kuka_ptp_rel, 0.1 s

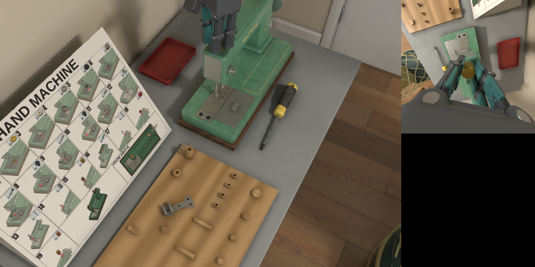R joints 136 -14 1 70 10 -65 141, 893 -40 234, 0 0 -100, 71 -70 0, 24. Torso joints 530. Base. Camera 727 605 840, 17 -54 -82, -96 -29 -1

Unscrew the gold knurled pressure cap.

PTP_REL {A1 0.01, A2 1.24, A3 1.85, A4 0.00, A5 -2.46, A6 0.12, A7 -5.81}
GRIP(15.9)
